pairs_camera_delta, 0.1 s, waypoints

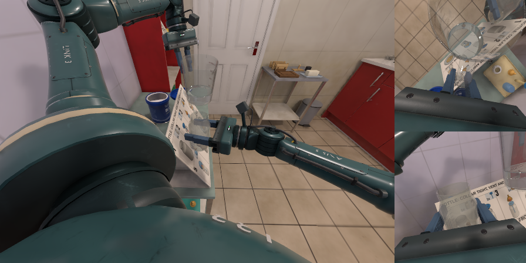R -12 -7 404, -94 -16 31, 34 -64 69, 64. L -43 -245 516, 19 83 53, -84 41 -35, 22. Base. Head 50 42. Camera 538, 0 -74 -67

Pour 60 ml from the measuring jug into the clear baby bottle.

R: position x=+0 y=+0 z=+0 grip=-9 | L: position x=+16 y=+16 z=+6 rotation rx=+0.0 ry=+10.7 rz=+11.5 grip=-22 | base forward=+0 left=+0 turn_left=+0.0 | head pan=-0.8 tilt=+0.0
